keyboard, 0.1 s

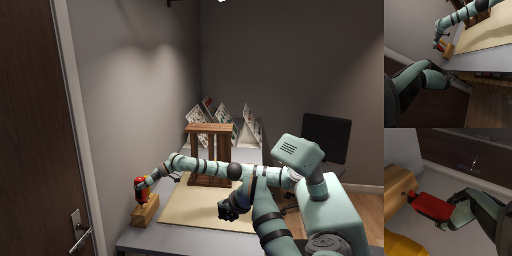R -260 629 1126, -76 52 40, -47 -1 -88, 38, tips 13 12 104, 17 62 106, 4 64 105. L 86 536 703, -4 100 4, 61 6 -79, 0, tips 29 -54 86, 17 -35 53, 5 -33 53. Base. Camera 821, -1 31 95, 100 4 0

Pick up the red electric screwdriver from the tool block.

R> r4 x15
